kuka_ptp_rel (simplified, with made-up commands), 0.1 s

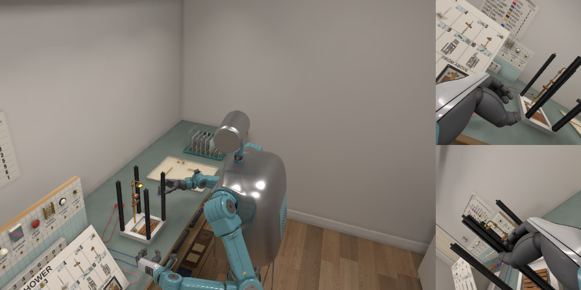R joints 18 28 -37 126 29 -21 91, 442 14 202, 6 100 1, 100 -6 1, 10, tips 16 33 124, 20 58 125, 4 58 125. L joints -28 14 38 126 101 -53 11, 347 303 111, 36 -89 -26, -93 -38 0, 31, tips 15 -23 125, 21 -70 125, 4 -70 125. Torso joints 253. Base. Camera -190 1142 1125, 28 -85 -46, -94 -34 6

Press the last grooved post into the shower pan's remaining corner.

R: PTP_REL {A1 0.00, A2 0.05, A3 -0.14, A4 -0.30, A5 0.06, A6 0.35, A7 -0.12}
R: GRIP(0.0)
L: GRIP(31.1)
